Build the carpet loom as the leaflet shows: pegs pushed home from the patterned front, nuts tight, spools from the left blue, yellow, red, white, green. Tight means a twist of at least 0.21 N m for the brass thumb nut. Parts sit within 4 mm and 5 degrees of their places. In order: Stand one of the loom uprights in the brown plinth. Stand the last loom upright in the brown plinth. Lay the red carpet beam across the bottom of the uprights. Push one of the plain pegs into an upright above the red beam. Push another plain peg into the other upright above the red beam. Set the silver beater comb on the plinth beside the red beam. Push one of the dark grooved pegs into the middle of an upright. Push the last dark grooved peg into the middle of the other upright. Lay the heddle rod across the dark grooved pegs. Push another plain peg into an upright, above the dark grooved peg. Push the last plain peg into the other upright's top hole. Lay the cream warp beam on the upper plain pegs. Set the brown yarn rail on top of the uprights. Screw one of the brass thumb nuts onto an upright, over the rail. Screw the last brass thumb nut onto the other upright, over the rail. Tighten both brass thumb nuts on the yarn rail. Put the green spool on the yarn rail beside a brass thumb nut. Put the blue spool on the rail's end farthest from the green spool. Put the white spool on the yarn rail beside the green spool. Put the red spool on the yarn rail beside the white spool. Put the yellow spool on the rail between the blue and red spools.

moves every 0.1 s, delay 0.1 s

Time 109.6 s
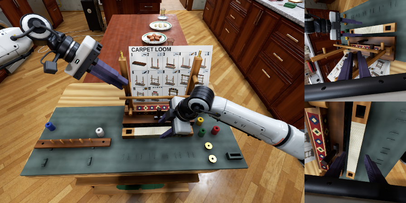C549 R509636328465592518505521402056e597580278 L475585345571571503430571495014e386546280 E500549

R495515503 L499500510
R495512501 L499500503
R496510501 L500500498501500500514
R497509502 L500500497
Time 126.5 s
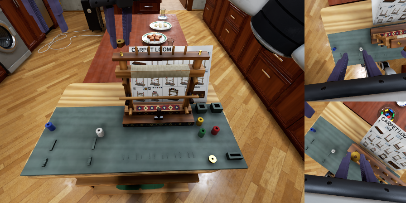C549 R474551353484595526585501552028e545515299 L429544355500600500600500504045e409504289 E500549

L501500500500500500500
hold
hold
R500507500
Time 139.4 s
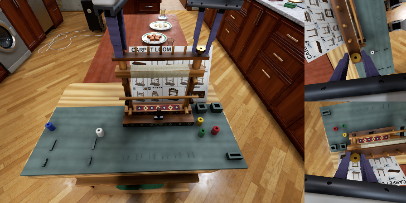C549 R538560358500600500406500535029e579510297 L474561356500600500500500400038e429512298 E500549

R499500500500556500500 L500500500500442500500
R500500500500556500500 L501500500500442500500
R500500500500556500500 L500500500500442500500
R500500500500556501500 L500500500500442500500
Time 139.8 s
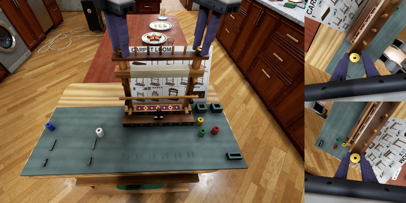C549 R538560358500600500465500594029e578508296 L474561356500600500578500437038e430511298 E500549

R500501501500556501500 L500500500500441500500
R500501501500556500500 L500500500500441500500e499494497
R500501500500553500515 L500500500500442500500
R500501500500533500509 L499499500500442500500
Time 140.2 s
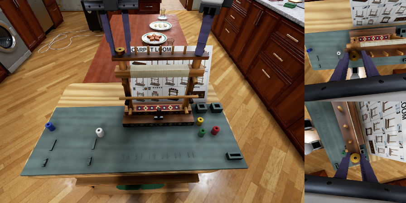C549 R538560358500600500548500588029e578507296 L474561356500600500598500522038e430510297 E500549

L500500500500442500500
R500500500 L500500500500442500500
R500500500500500500500 L500500500500442500500
L500500500500442500500
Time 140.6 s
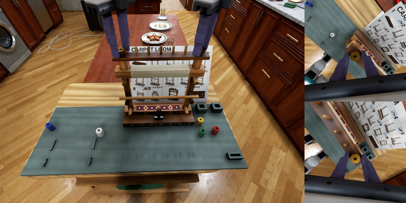C549 R538561358500600500563500577038e578506295 L474561355500600500544500590038e430508297 E500549

R500500500500496500500 L500500500500442500500
R500500500500475500500 L500500500500442500500
R500500500500453500500 L500499500500446500500
R500500500500443500500 L500500500500467500500
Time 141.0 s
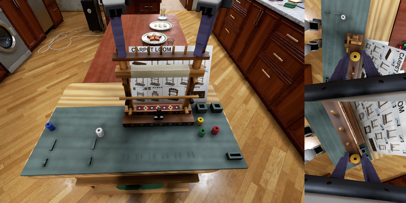C549 R538561358500600500541500591038e578506296 L474561356500600500459500591038e430506296 E500549

R501500500500442500500 L500500500500489500500
R501500500500442500500e501501500 L500500500499498500500
R500500500500442500500
R499499500500441500500
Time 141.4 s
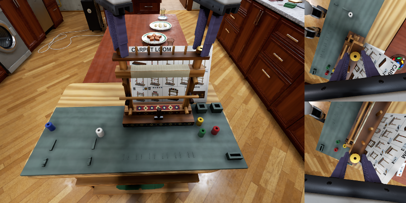C549 R539561358500600500455500589038e579508296 L474561356500600500442500581038e430506296 E500549

R500500500500441500500
R500500500500442500500
R501500500500442500500
R500500500500442500500
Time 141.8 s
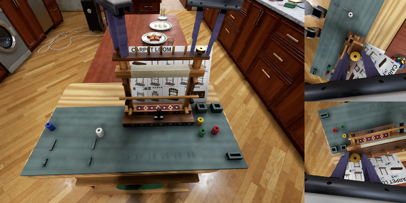C549 R539560358500600499402500521038e578510297 L474561356500600500442500581038e430506296 E500549

R500500501501442500500
R500500500500441500500
R500500500500441500500
R500500501500442500500
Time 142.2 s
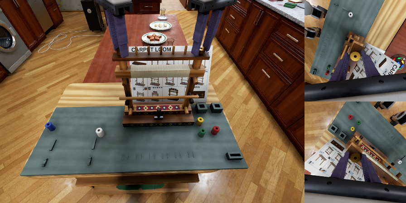C549 R539560358501600500423500436038e578511297 L474561356500600500442500581038e430506296 E500549

R500500500500442500500
R500501500500442500500
R500500500500442500500
R500500500500442500500
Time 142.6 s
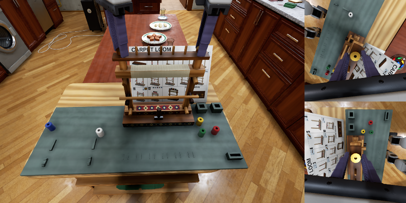C549 R539561359500600500501500400038e579513298 L474561356500600500442500581038e430506296 E500549

R499500500500441500500
R500500500500441500500
R500500500500442500500e499498500
R500500500500442500500
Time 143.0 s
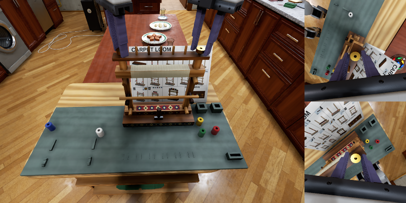C549 R538561359500600501579501439038e579514298 L474561356500600500442500581038e430506296 E500549

R499500500500442499500
R500500500500442499500
R500500500500446500500
R500500500500466500500
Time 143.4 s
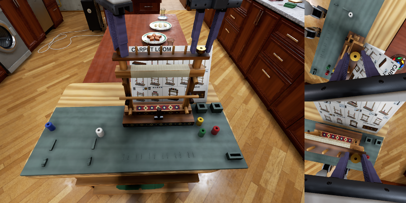C549 R538560358500600500598500522038e578514298 L474561356500600500442500581038e430506296 E500549

R500500500500488500500
hold
hold
R500500500500501500487 L500500500500500500487
hold
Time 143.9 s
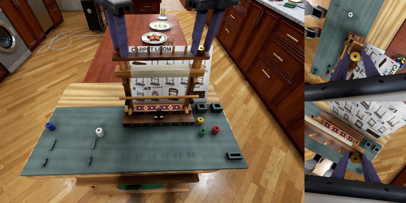C549 R538560358499600500591500541038e578514298 L474561356500600500442500581038e430506296 E500549

hold
hold
hold
hold
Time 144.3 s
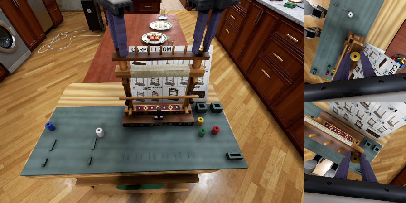C549 R538560358499600500591500541028e578514298 L474561356500600500442500581028e430506296 E500549

R500500500500504500500 L500500500500504500500
R501500500500524500500 L500500500500525500500
R501500500500547500500 L500500500500547500500
R500500500500557500500 L500500500500556500500
